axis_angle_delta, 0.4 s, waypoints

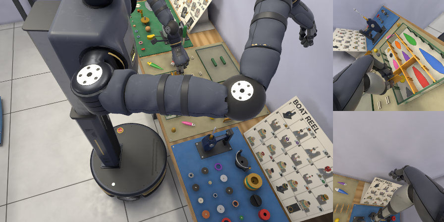R 592 -8 1305, 0 0 -100, 100 0 0, 96, tips 15 -12 123, 21 106 124, 4 106 125, -13 107 122, -28 104 102. L 311 256 851, 16 1 -99, -30 95 -4, 0, tips 15 -41 124, 24 -53 125, 7 -54 125, -10 -42 56, -22 -42 51. Base. Camera 225 -563 1764, 2 53 -85, 100 1 3

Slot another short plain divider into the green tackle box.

right position: 0.0 0.0 0.0
left position: 0.0 0.0 -0.9; rotation: -0.77 -0.64 -0.06 1.0; thumb: 0.2 -1.4 -0.5; index: -0.2 0.6 -0.2; middle: -0.1 0.6 -0.3; ring: 0.0 -0.1 0.0; little: 0.0 0.0 0.0
base: 0.0 0.0 0.0
